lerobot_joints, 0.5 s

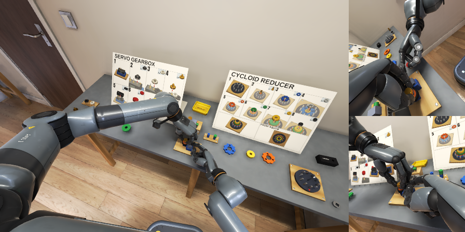R joints -22 22 -39 112 -5 -17 76, 419 -16 38, 20 80 -57, 98 -22 3, 0, tips 35 77 94, 30 110 120, 6 40 65, -13 38 59. L joints 50 42 -66 96 91 -57 -52, 494 11 60, 0 0 -100, 23 97 0, 13, tips 16 -30 123, 25 -59 125, 6 -60 124, -14 -42 57. Torso joints 721. Base. Camera 125 11 671, 63 9 -77, 14 -99 0
{"right_j1.pos": -22.3, "right_j2.pos": 21.9, "right_j3.pos": -39.2, "right_j4.pos": 112.3, "right_j5.pos": -5.4, "right_j6.pos": -17.3, "right_j7.pos": 75.6, "right_grip.pos": 0, "right_thumb_x.pos": 35.1, "right_thumb_y.pos": 76.9, "right_thumb_z.pos": 94.0, "right_index_x.pos": 29.5, "right_index_y.pos": 110.2, "right_index_z.pos": 120.3, "right_middle_x.pos": 5.6, "right_middle_y.pos": 40.4, "right_middle_z.pos": 64.6, "right_ring_x.pos": -13.0, "right_ring_y.pos": 37.6, "right_ring_z.pos": 59.4, "left_j1.pos": 50.1, "left_j2.pos": 41.7, "left_j3.pos": -65.7, "left_j4.pos": 96.2, "left_j5.pos": 91.4, "left_j6.pos": -57.0, "left_j7.pos": -52.2, "left_grip.pos": 13, "left_thumb_x.pos": 16.5, "left_thumb_y.pos": -30.2, "left_thumb_z.pos": 123.2, "left_index_x.pos": 24.6, "left_index_y.pos": -59.5, "left_index_z.pos": 124.6, "left_middle_x.pos": 5.6, "left_middle_y.pos": -59.6, "left_middle_z.pos": 123.9, "left_ring_x.pos": -13.5, "left_ring_y.pos": -42.4, "left_ring_z.pos": 57.0, "t1.pos": 720.8, "forward.pos": 0.0, "left.pos": 0.0, "turn_left.pos": 0.0}

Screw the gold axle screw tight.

{"right_j1.pos": -21.6, "right_j2.pos": 22.5, "right_j3.pos": -39.5, "right_j4.pos": 112.2, "right_j5.pos": -4.3, "right_j6.pos": -19.0, "right_j7.pos": 76.2, "right_grip.pos": 0, "right_thumb_x.pos": 35.1, "right_thumb_y.pos": 76.8, "right_thumb_z.pos": 94.0, "right_index_x.pos": 29.5, "right_index_y.pos": 104.7, "right_index_z.pos": 122.1, "right_middle_x.pos": 5.6, "right_middle_y.pos": 40.1, "right_middle_z.pos": 64.6, "right_ring_x.pos": -12.8, "right_ring_y.pos": 37.9, "right_ring_z.pos": 59.1, "left_j1.pos": 59.3, "left_j2.pos": 27.0, "left_j3.pos": -66.5, "left_j4.pos": 73.7, "left_j5.pos": 102.9, "left_j6.pos": -85.6, "left_j7.pos": -96.8, "left_grip.pos": 0, "left_thumb_x.pos": 16.5, "left_thumb_y.pos": -37.0, "left_thumb_z.pos": 121.3, "left_index_x.pos": 24.6, "left_index_y.pos": -55.5, "left_index_z.pos": 123.6, "left_middle_x.pos": 5.6, "left_middle_y.pos": -56.7, "left_middle_z.pos": 123.2, "left_ring_x.pos": -13.5, "left_ring_y.pos": -42.4, "left_ring_z.pos": 56.2, "t1.pos": 720.4, "forward.pos": 0.0, "left.pos": 0.0, "turn_left.pos": 0.0}
